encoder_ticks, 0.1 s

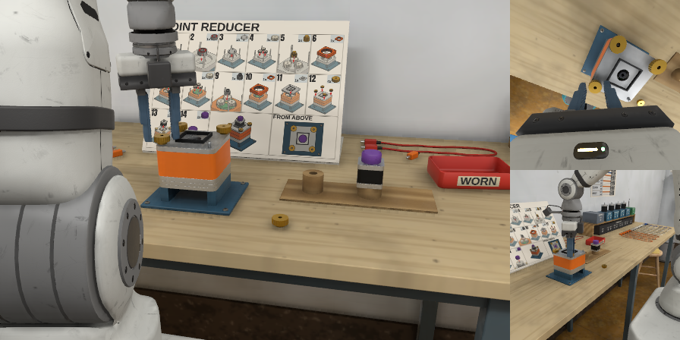R joints -12 8 120 0 52 162, 460 88 122, 0 0 -100, 51 -86 0, 32. Torso joints 405. Base. Camera -222 -220 334, 91 21 -35, 22 -97 -1
1908,2143,3413,2049,2634,3888,32,405,0,0,2048

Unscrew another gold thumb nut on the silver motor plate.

1908,2142,3413,2049,2636,3886,27,405,0,0,2048
